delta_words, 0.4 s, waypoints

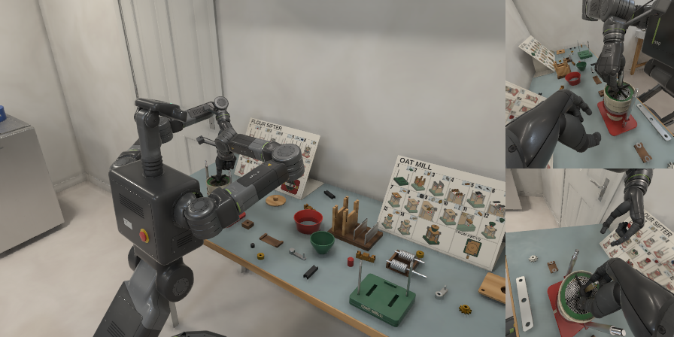R -185 796 1500, -24 97 -8, 6 10 99, 11, tips 16 28 124, 16 63 125, 7 45 62, -10 43 56, -22 42 50. L -176 764 1663, -31 88 -36, -75 1 66, 23, tips 15 -20 125, 15 -73 126, 7 -44 74, -10 -40 66, -21 -39 60. Base. Camera 991, -3 46 89, 100 6 0

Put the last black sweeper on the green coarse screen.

R down 5 tipaway 0 close 11t500507498i501492498m500500501r500500500l500500500 L right 0 tipaway 0 close 1t500500500i500501500m500500500r500500500l500500500 B500500500
